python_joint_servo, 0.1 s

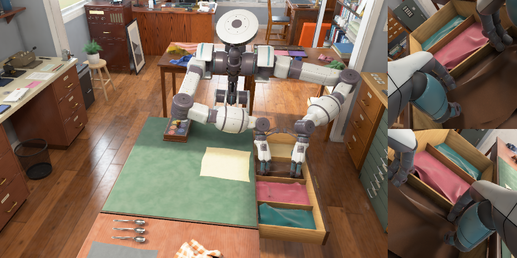R joints 115 10 -103 105 41 -82 98, 643 207 727, -3 0 -100, 99 11 -3, 26, tips 22 35 153, 30 81 155, 6 81 155. L joints 106 81 -96 123 44 -47 55, 628 377 723, -2 0 -100, -99 10 2, 27, tips 22 -34 153, 30 -82 155, 6 -81 154. Torso joints 325. Base. Camera 1984 13 1849, -83 -12 -55, -14 99 0
right.servo_j([2.005, 0.172, -1.792, 1.841, 0.724, -1.427, 1.703])
right.gripper.move(0.026)
right.move_thumb(0.022, 0.035, 0.153)
right.move_index(0.030, 0.081, 0.155)
right.move_middle(0.006, 0.081, 0.155)
left.servo_j([1.855, 1.407, -1.671, 2.141, 0.771, -0.821, 0.955])
left.gripper.move(0.027)
left.move_thumb(0.022, -0.034, 0.153)
left.move_index(0.030, -0.082, 0.155)
left.move_middle(0.006, -0.081, 0.154)
torso.move(0.325)
base.move(0.000, 0.000, 0.000)

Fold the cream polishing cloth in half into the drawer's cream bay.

right.gripper.move(0.024)
right.move_index(0.029, 0.080, 0.155)
right.move_middle(0.006, 0.080, 0.155)
left.gripper.move(0.024)
left.move_thumb(0.022, -0.036, 0.153)
left.move_index(0.030, -0.081, 0.155)
